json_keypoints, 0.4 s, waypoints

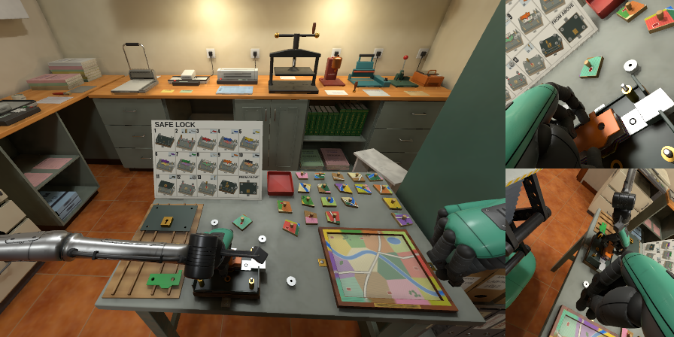R 296 -260 1082, 0 0 -100, -3 100 0, 0, tips 15 59 118, 22 44 122, 5 40 120, -10 42 57, -21 42 51. L 411 115 860, 0 0 -100, -100 -7 0, 20, tips 16 -22 107, 17 -69 108, 6 -45 65, -10 -42 58, -22 -41 52. Base. Head 6 34. Camera 111 10 1395, 80 9 -60, 11 -99 -1
{"right": {"points": [296.3, -259.8, 1202.0, 296.5, -270.2, 1082.0, 296.0, -250.2, 1082.0], "thumb": [14.7, 59.2, 118.1], "index": [21.6, 43.8, 122.5], "middle": [5.0, 40.5, 120.0], "ring": [-10.3, 42.2, 57.1], "little": [-21.2, 41.6, 51.3]}, "left": {"points": [410.6, 115.4, 980.3, 391.0, 113.5, 860.2, 430.7, 116.5, 860.3], "thumb": [16.3, -22.2, 106.7], "index": [17.4, -69.3, 108.4], "middle": [6.2, -44.7, 65.1], "ring": [-10.0, -42.3, 57.8], "little": [-21.9, -41.4, 52.4]}, "base": [0.0, 0.0, 0.000], "head": [0.110, 0.591]}

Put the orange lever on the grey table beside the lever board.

{"right": {"points": [295.9, -259.9, 1202.1, 296.2, -270.3, 1082.1, 295.7, -250.3, 1082.0], "thumb": [16.9, 63.6, 115.8], "index": [20.6, 40.4, 121.2], "middle": [5.0, 41.0, 119.9], "ring": [-10.2, 42.2, 57.4], "little": [-21.2, 41.6, 51.2]}, "left": {"points": [412.6, 127.2, 1003.3, 400.5, 125.9, 883.3, 425.3, 127.7, 883.3], "thumb": [16.4, -23.7, 105.0], "index": [17.4, -65.2, 106.3], "middle": [6.2, -44.8, 65.0], "ring": [-10.0, -42.4, 57.7], "little": [-21.6, -41.5, 52.3]}, "base": [-0.1, 0.0, 0.000]}
